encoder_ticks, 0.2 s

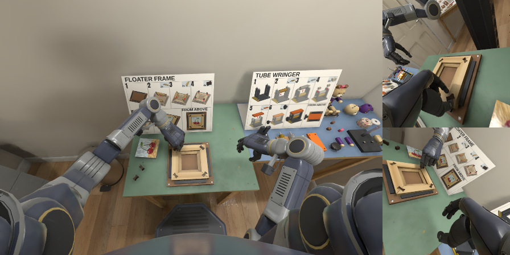R joints 23 -7 9 120 34 -96 -57, 345 -245 117, 0 0 -100, 82 58 0, 38, tips 15 20 124, 24 73 125, 7 73 125, -10 40 66, -21 39 59. L joints 22 42 -62 62 76 -94 -102, 422 56 47, -3 -5 -100, 65 76 -6, 8, tips 15 -30 125, 15 -63 125, 7 -43 69, -10 -40 61, -21 -39 55. Torso joints 662. Base. Camera 103 -3 710, 54 -3 -84, -5 -100 0
2307,1971,2146,3417,2440,960,1397,38,15,20,124,24,73,125,7,73,125,-10,40,66,-21,39,59,2299,2530,1342,2749,2914,983,887,8,15,-30,125,15,-63,125,7,-43,69,-10,-40,61,-21,-39,55,662,0,0,2048

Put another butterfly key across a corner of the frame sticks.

2307,1971,2146,3417,2440,960,1397,38,15,20,124,24,73,125,7,74,125,-10,40,66,-21,39,59,2299,2530,1342,2749,2914,983,887,8,15,-30,125,15,-64,125,6,-43,73,-10,-41,64,-21,-39,57,662,0,0,2048
